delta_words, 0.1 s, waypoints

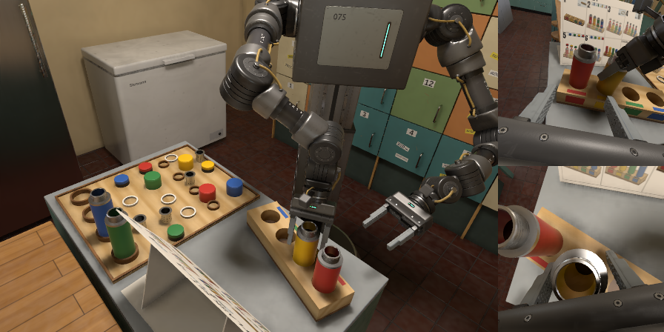R 172 666 611, -13 90 -41, -95 0 30, 74. L 352 619 606, -82 37 -43, -46 0 89, 74. Base. Camera 1550, 2 57 82, 100 -3 0

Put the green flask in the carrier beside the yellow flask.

R right 3 up 18 away 8 tipright 1 L right 0 B500500500
